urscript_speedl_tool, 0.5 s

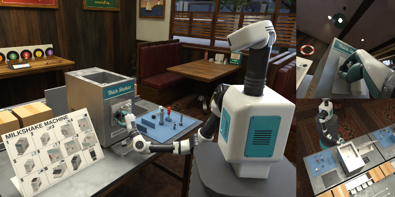R -157 543 1106, -74 0 67, 17 -97 19, 14, tips 23 27 124, 17 66 126, 6 45 69, -10 42 62, -22 41 56. Base. Camera 759, 1 36 93, 100 -3 0

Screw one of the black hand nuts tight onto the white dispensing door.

speedl(in_tool([0.000, 0.000, 0.000, 0.00, 0.00, 0.00]), a=5)
rq_move(200)
set_thumb([-0.017, -0.050, 0.013])
set_index([0.007, 0.048, 0.014])
set_middle([0.000, 0.000, 0.000])
set_ring([0.000, 0.000, 0.000])
set_little([0.000, 0.000, 0.000])
set_base([0.000, 0.000, 0.000])
